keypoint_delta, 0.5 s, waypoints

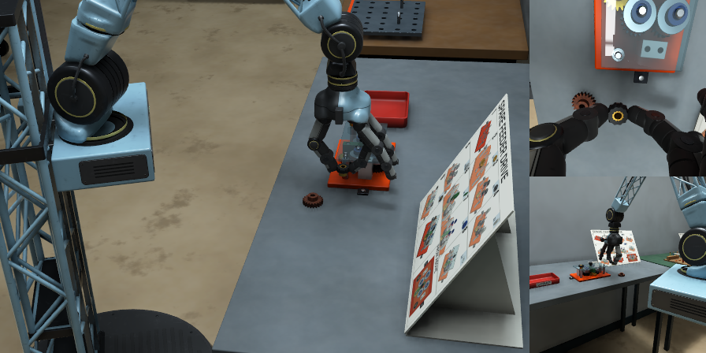R 125 860 1528, 1 100 -1, 98 -1 -20, 21, tips 0 -23 175, 30 102 173, 0 21 178, -30 102 173. Camera 949, -2 50 86, 100 5 0

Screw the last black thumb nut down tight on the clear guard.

R501467508522500476481500527t500522491i500495503m500464482r500495503
